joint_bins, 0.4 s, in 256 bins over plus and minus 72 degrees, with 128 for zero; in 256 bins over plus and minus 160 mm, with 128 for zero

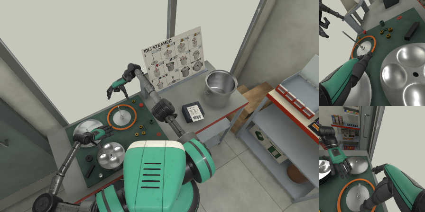R joints 100 1 -38 5 83 -89 -45, 650 -67 198, -34 25 -91, 54 84 3, 96, tips 15 -12 123, 24 105 124, 6 105 125, -10 40 66, -21 39 60. L joints 78 56 -77 106 85 -58 -13, 498 138 55, -4 7 -100, -50 86 8, 28, tips 56 -104 74, 26 -140 101, 4 -154 102, -17 -145 98, -39 -120 89. Torso joints 230. Base. Camera -116 91 1252, 46 -28 -84, -52 -86 0

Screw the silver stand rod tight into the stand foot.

107 142 127 172 128 130 149 190 128 139 129 128 114 129 128 115 128 128 128 128 128 128 128 128 128 128 128 128 128 128 75 128 128 128 128 128 128 128 128 128 128 128 128 128 128 128 128 128 128 128
